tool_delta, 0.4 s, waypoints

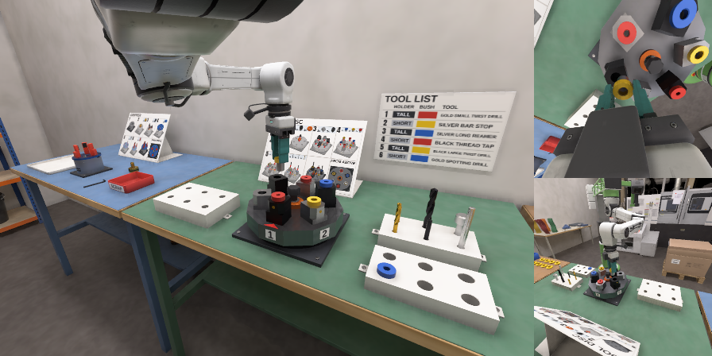R 31 210 720, 0 100 0, 40 0 -92, 35. Base. Camera 415, -1 36 93, 100 4 0

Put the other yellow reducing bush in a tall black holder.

R496484522501500500465 B500500500
